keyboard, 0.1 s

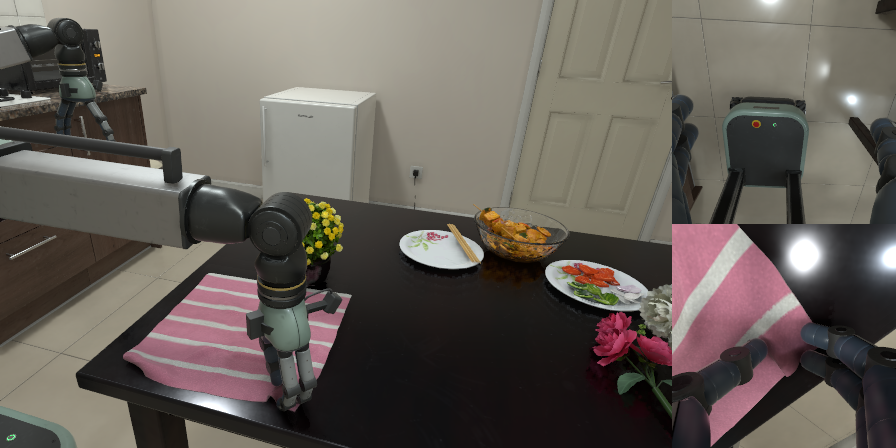R -55 451 450, 0 100 0, 53 0 -85, 24, tips 0 -21 146, 12 20 146, -12 20 146. L -638 278 1116, 0 100 0, 96 0 -28, 126, tips 0 75 145, 12 -74 147, -12 -74 147. Camera 469, 2 41 91, 100 -4 0

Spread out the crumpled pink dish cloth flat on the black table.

R> x1 index 0 -1 -1
